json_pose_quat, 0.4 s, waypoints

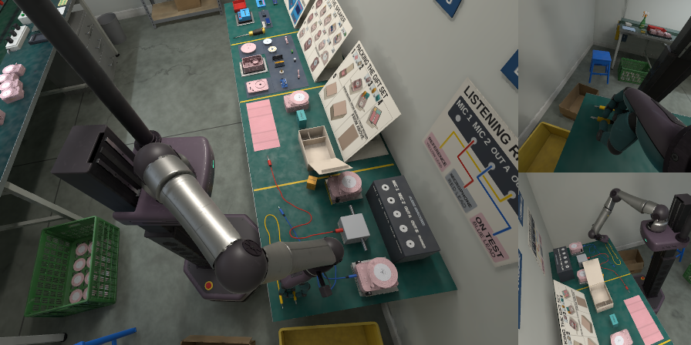R 404 -270 32, 3 -44 -90, -100 -5 -1, 0, tips 18 34 107, 19 53 108, 6 44 67, -10 41 60, -21 40 54. Base. Camera 402 -338 997, -12 49 -87, 99 4 -11
{"arm": {"position": [0.404, -0.270, 0.032], "rotation": [0.153, 0.706, -0.672, 0.165], "gripper": 0.000, "thumb": [0.018, 0.034, 0.107], "index": [0.019, 0.053, 0.108], "middle": [0.006, 0.044, 0.067], "ring": [-0.010, 0.041, 0.060], "little": [-0.021, 0.040, 0.054]}, "base": [0.000, 0.000, 0.000]}

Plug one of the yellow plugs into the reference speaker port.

{"arm": {"position": [0.404, -0.265, 0.044], "rotation": [0.150, 0.718, -0.659, 0.167], "thumb": [0.018, 0.037, 0.105], "index": [0.019, 0.049, 0.106], "ring": [-0.011, 0.041, 0.059], "little": [-0.021, 0.041, 0.053]}}
